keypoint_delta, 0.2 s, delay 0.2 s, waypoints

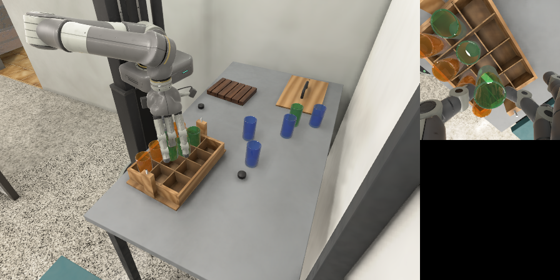R -132 564 664, 2 100 -6, 34 -7 -94, 43, tips 0 -35 175, 30 95 176, 0 32 177, -30 102 174. Base. Camera 741, 0 66 75, 100 0 0

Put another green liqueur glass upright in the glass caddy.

R502517502506500486497501512t500523493i500500500m500466488r500507496 B501500500
